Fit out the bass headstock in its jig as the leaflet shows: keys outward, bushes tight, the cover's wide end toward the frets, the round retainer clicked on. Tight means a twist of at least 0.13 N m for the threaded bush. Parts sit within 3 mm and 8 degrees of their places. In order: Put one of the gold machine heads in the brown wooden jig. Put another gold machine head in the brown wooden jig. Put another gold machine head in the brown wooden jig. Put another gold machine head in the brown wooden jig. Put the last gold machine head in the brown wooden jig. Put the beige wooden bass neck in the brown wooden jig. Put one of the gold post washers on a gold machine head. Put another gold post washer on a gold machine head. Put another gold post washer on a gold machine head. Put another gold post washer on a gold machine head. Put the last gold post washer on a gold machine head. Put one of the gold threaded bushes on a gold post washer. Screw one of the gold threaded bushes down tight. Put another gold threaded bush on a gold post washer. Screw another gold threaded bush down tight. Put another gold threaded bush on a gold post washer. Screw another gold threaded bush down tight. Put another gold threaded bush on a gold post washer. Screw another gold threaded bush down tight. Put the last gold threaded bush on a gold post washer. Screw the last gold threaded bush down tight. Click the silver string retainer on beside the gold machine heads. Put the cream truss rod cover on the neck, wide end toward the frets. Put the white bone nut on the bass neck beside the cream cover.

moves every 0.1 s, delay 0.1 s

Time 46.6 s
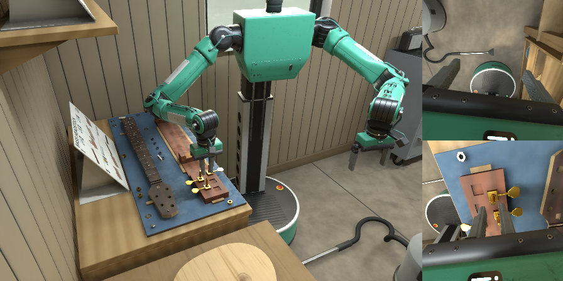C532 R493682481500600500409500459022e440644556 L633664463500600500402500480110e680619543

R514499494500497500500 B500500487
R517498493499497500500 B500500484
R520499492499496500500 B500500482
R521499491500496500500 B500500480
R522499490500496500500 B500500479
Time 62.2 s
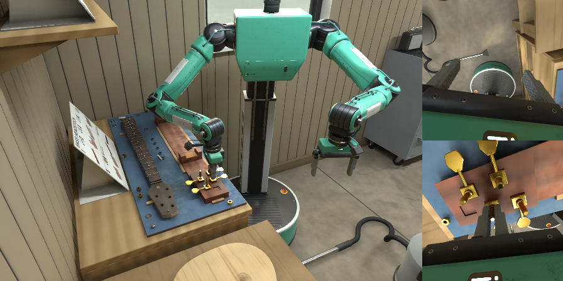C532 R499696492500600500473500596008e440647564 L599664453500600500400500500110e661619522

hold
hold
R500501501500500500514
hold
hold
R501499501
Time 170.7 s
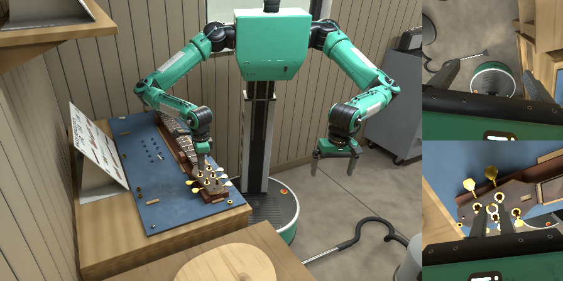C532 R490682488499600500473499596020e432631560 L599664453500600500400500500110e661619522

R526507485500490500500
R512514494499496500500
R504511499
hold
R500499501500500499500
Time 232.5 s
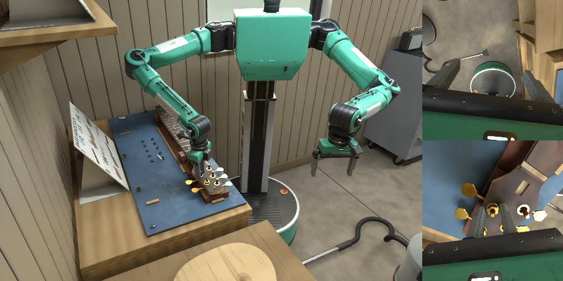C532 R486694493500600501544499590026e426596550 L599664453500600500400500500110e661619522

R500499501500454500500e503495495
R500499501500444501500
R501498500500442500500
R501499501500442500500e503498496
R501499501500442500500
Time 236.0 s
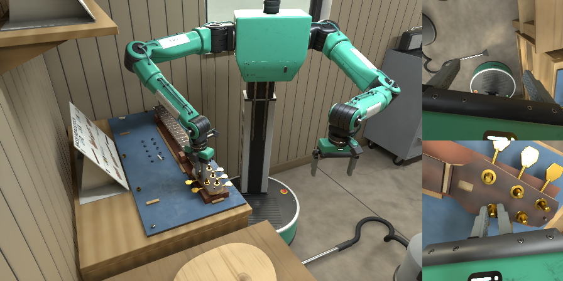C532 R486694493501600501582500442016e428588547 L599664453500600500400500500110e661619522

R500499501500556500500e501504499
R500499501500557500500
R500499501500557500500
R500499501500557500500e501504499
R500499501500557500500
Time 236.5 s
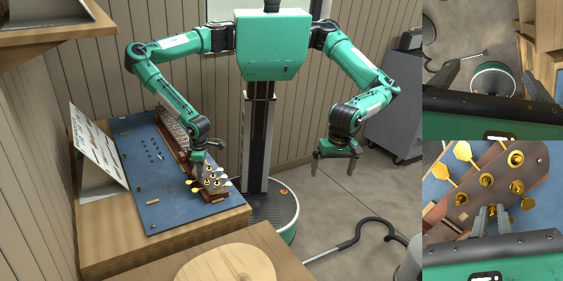C532 R486694493501600500478500403016e427590548 L599664453500600500400500500110e661619522

R501499501500557500500e501504499
R500499501500557500500
R501499501500557500500e501504499
R501499501500557500500
R501499501500557500500e501503499
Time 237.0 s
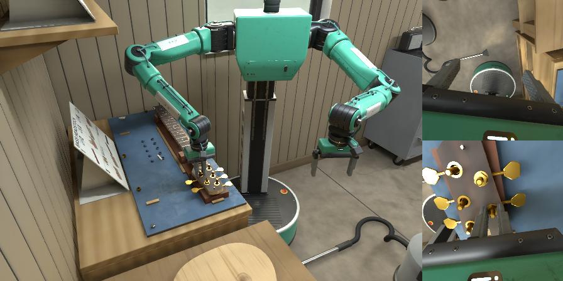C532 R486694493500600500403500474016e427592548 L599664453500600500400500500110e661619522

R501499502500556499500
R501499502500557499500
R501499501500557500500e500503500
R501499501500553500500
R501499501499534500500
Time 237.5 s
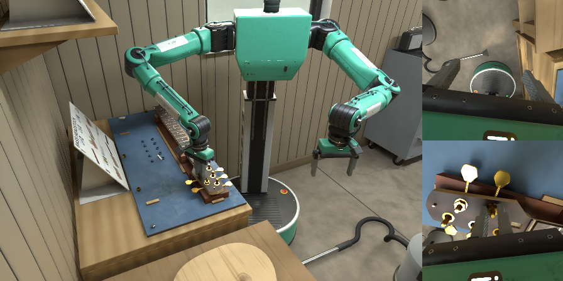C532 R486694493500600500431499573016e427594549 L599664453500600500400500500110e661619522

hold
R501499501500502500500
hold
hold
R501499501499512500500
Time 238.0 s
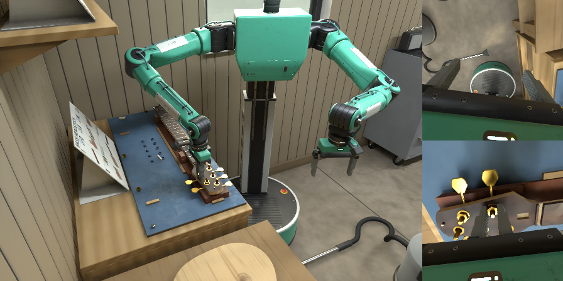C532 R486694493499600500456499590016e426595549 L599664453500600500400500500110e661619522

R501499501500525500500e501502499
R501499501500529500500
R501499501499527500500
R501499501499517500500
hold
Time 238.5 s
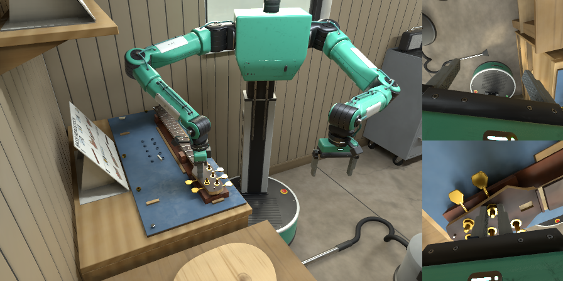C532 R486694493499600500489499599016e426596550 L599664453500600500400500500110e661619522

hold
R501499501500512500500e502499497
R501499501500525500500
R501499501500529500500
R501499501500527500500
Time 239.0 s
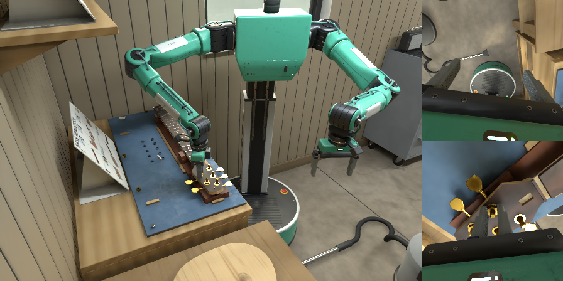C532 R486694493499600501512500599016e426596550 L599664453500600500400500500110e661619522

R501499501500517500500
hold
hold
R501498501499500500514
R501499501500500500510
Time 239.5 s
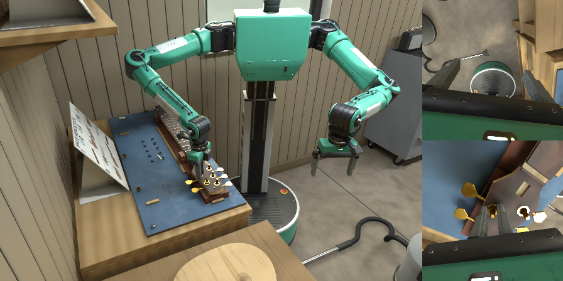C532 R486694493500600501543500590016e426597550 L599664453500600500400500500110e661619522

R501499501500500500500
hold
R501498501500496500500e502498497
R501498501500477500500e503495495
R501499501500456500500
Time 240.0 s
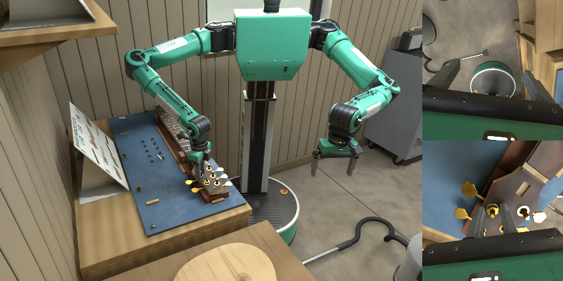C532 R486694493500600501541500591026e426597550 L599664453500600500400500500110e661619522

R501499501500447500500
R501499501500446500500e503497496
R500499501500445500500
R501498501500445500500e503495495
R501499502500444501500
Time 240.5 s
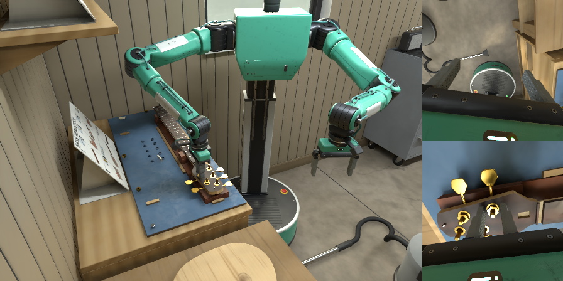C532 R486694493500600500450500587026e426594549 L599664453500600500400500500110e661618522

R501498501500444501500
R500499501500445500500e503497496
R500499501500445500500
R501499501500445500500e503497496
R501498501500444500500
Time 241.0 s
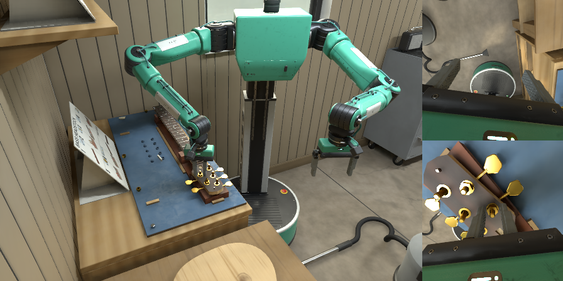C532 R486694493500600500400500500026e427592549 L599664453500600500400500500110e661619522

R501498501500444500500e503496496
R501499501500445501500
R501499501499445501500e504497495
R501499501500446500500
R501499501500445500500e503497496
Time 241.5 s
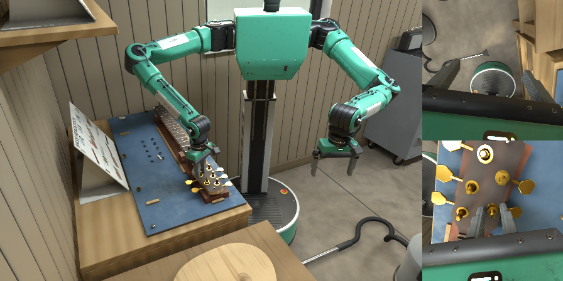C532 R486694493500600500442500419026e427590548 L599664453500600500400500500110e661618523

R500499501500444500500
R501498501500445500500e503498496
R501498501500449500500
R501499501500468500500
R501499501499489500474
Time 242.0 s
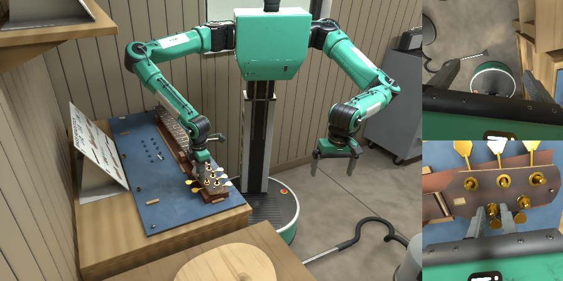C532 R486694493501600501548500412026e428589547 L599664453500600500400500500110e661619522

hold
R500499502500500500500
hold
hold
hold
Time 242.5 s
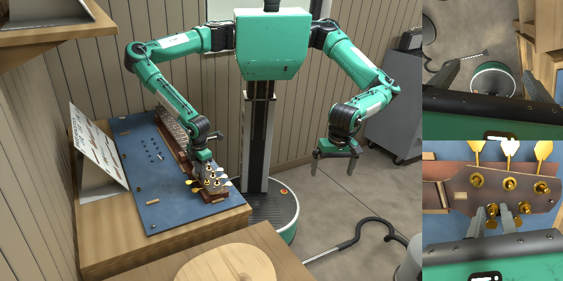C532 R486694493501600500557500418026e428589547 L599664453500600500400500500110e661619523

hold
hold
R501499501500502501500
R501499501500513501500e503499496
R501499501500524500500
R501499501500529500500
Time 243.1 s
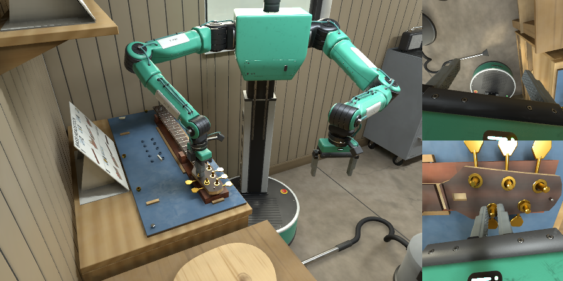C532 R486694493500600500550500414016e428588547 L599664453500600500400500500110e661619522

R501499501500528500500
R501499501500517500500e502499497
hold
R501499501500502500500
hold
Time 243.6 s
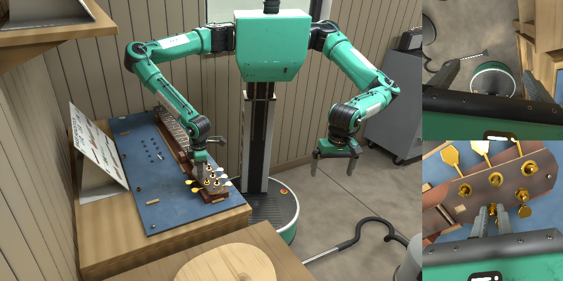C532 R486694493500600500517500401016e428589547 L599664453500600500400500500110e661620522

hold
R501499501500520500500
R501499501500539500500
R501499501500547500500e501504499
R500499501500544500500
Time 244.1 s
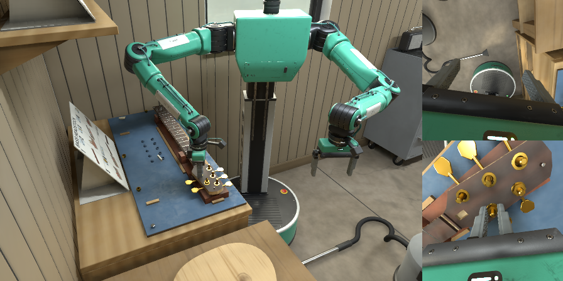C532 R486694493500600500487500401018e428590547 L599664453500600500400500500110e661620522

R500499501500528500500
hold
hold
hold
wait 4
R500499500500500500514
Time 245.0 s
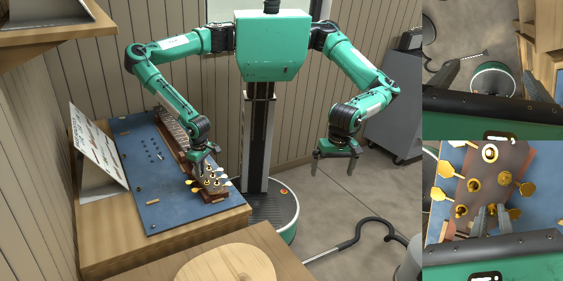C532 R486694493500600500448500414019e427590548 L599664453500600500400500500110e661620522

R500499500500500500508
R501499501
hold
R501492502
R501478501e498490502
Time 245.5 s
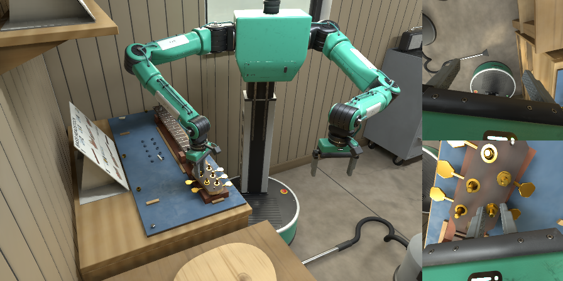C532 R486694493500600500448500414027e427590548 L599664453500600500400500500110e661620522

R496471501499502500500e495486505
R488474501500504500500
R485483500500504500500
R488492500500503500500
R486498500500503500500
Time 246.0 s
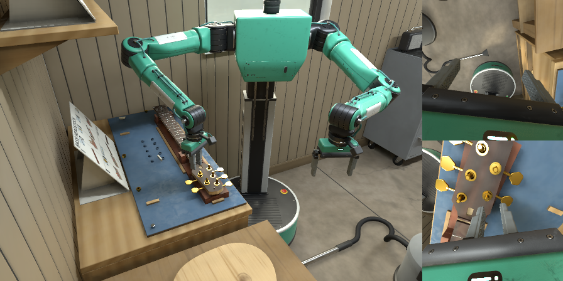C532 R482682492501600499445500417027e423585553 L599664453500600500400500500110e661620522

R478499499500506500500
R466499499500509500500
R454499498500512501500e490500517
R445499497500514501503e490500518
R439499497500516500500e489501521
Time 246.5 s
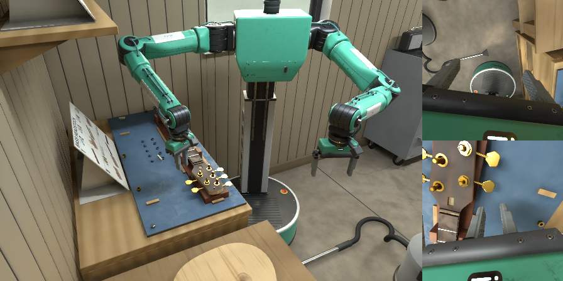C532 R469682491501600500436500423027e418585560 L599664453500600500400500500110e661619522

R436499496500517500500e491502518
R437498496500517500500e494502513
R444502497500514501500e496504506
R454508498500512501500e500506501
R469516498499509501500e503508493
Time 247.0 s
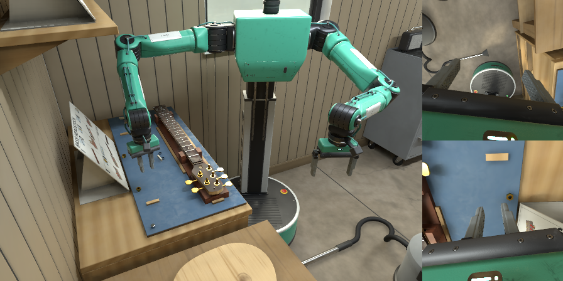C532 R432683488501600500414500448030e413586570 L599664453500600500400500500110e661620522

R485526499e505510489
R496529501500501500500e507511485
R500527501
R501517500
R501507502
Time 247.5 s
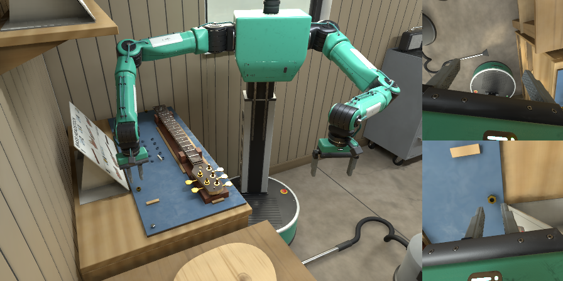C532 R423696487501600500410501455030e415591566 L599664453500600500400500500110e661620522

hold
hold
hold
hold
hold
hold
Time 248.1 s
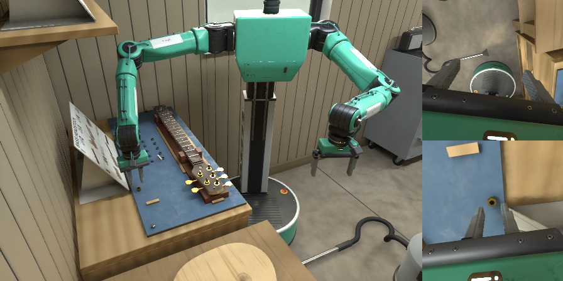C532 R423698487500600500410500455030e415592566 L599664453500600500400500500110e661620522

R502498501
hold
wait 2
R501507500
R502516499500499500500
R502517499
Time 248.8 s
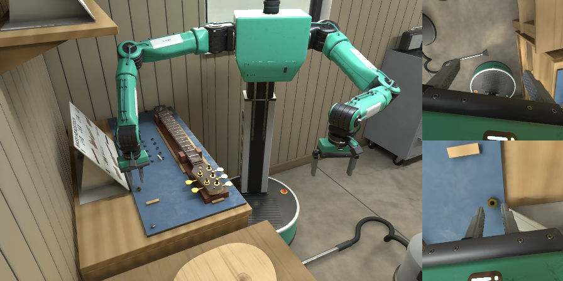C532 R423700487500600500410500455030e416593565 L599664453500600500400500500110e661620522

R501513500
R501506501
hold
hold
R501498501500500501471
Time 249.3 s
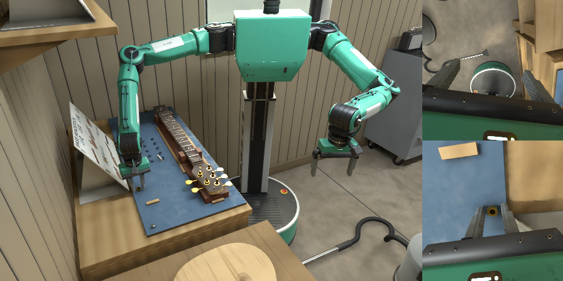C532 R424706486501600500411500455030e417596563 L599664453500600500400500500110e661620522

hold
hold
hold
R501496501
R501486501
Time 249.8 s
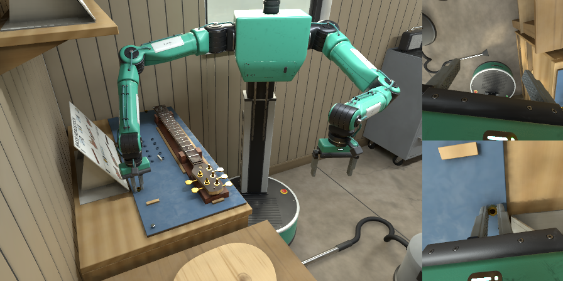C532 R424706486500600500411500455016e418596562 L599664453500600500400500500110e661620522

R501476501
R501473501
R501476502e498489503
R501486502e500493499
R501495501
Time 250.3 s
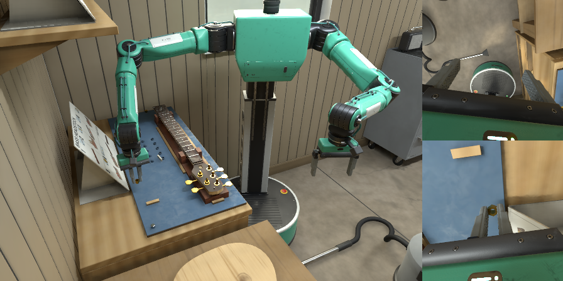C532 R424695486500600500411500455016e415591566 L599664453500600500400500500110e661619522

hold
hold
hold
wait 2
R501498502
hold
